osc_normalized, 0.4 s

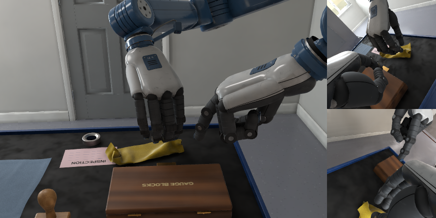R 683 135 59, -5 -1 -100, -34 94 1, 18, tips 22 47 176, 30 86 178, 6 86 178, -18 87 173, -39 90 155. L 553 327 117, 4 -2 -100, -90 42 -4, 0, tips 47 -111 134, 41 -156 172, 8 -57 90, -14 -54 83, -31 -53 77. Camera 702 853 453, -1 -90 -43, -100 3 -2

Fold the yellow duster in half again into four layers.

[-0.007, -0.001, -0.005, 0.008, -0.007, 0.052, 0.74, 0.000, 0.000, 0.000, 0.000, 0.000, 0.000, 0.000, 0.000, 0.000, 0.000, 0.000, 0.000, 0.000, 0.000, 0.000, 0.000, 0.000, 0.000, 0.000, 0.000, 0.000, 1.00, 0.000, 0.000, 0.000, 0.000, 0.000, 0.000, 0.000, 0.000, 0.000, 0.000, 0.000, 0.000, 0.000, 0.000, 0.000]
